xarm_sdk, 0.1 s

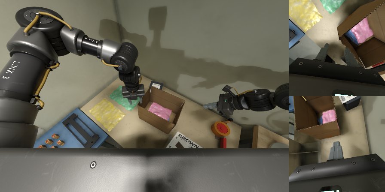R 388 -364 278, 29 50 -82, 87 -50 0, 0. L 413 52 291, -7 -5 -100, 11 -99 4, 50. Base. Head 0 56. Camera 121 0 783, 56 0 -83, 0 -100 0
right.set_servo_cartesian([388.4, -363.9, 277.9, -180.0, -35.3, 60.0])
right.set_gripper_position(0)
left.set_servo_cartesian([413.2, 51.7, 290.6, 177.7, 4.2, 6.4])
left.set_gripper_position(388)
base.move(0.0, 0.0, 0.0)
head.move(0.1, 56.0)

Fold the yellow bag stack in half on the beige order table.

right.set_servo_cartesian([388.3, -364.1, 278.1, -180.0, -35.3, 59.9])
left.set_servo_cartesian([405.4, 97.8, 291.3, 178.2, 2.9, -8.1])
head.move(0.2, 56.0)
